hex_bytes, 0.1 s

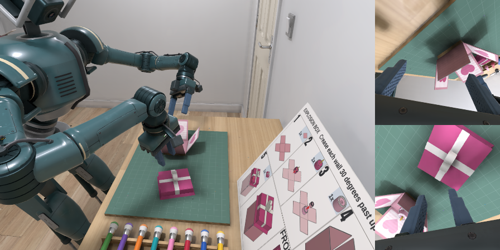R -69 457 632, 11 95 28, -60 29 -75, 36. L -46 451 902, -22 72 -66, 53 -48 -70, 97. Base. Camera 541, -1 49 87, 100 2 0

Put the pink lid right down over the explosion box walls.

82980A7F27BB8288A9AC38148187F77B97B4738000800800800
